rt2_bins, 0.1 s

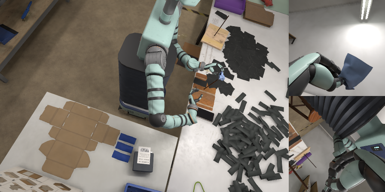R 386 -194 933, 59 81 0, -81 59 1, 27, tips 13 20 104, 17 59 105, 4 59 106. L 478 -54 1014, 85 -51 -14, -47 -59 -66, 1, tips 13 -33 103, 18 -46 104, 4 -48 105. Base. Camera 89 -830 1992, -4 42 -91, 95 29 10

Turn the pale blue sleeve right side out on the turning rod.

0 128 128 128 128 128 128 170 128 128 128 128 128 128 128 128 128 128 128 127 115 136 130 254 128 128 128 128 128 128 128 128 128 128 128 128
